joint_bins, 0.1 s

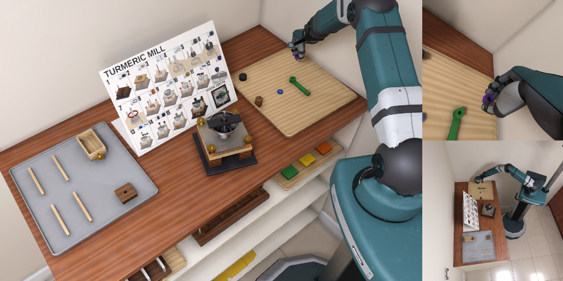R joints 96 63 73 6 -7, -8 -706 107, -8 -1 -100, -1 -100 1, 17, tips 15 29 124, 25 61 126, 6 61 125. Torso joints 861. Base. Camera 485 351 1029, -10 -61 -78, -99 17 -1

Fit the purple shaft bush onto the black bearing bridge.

124 117 143 124 127 5 128 128 128 128 128 128 128 128 128 128 128 128 128
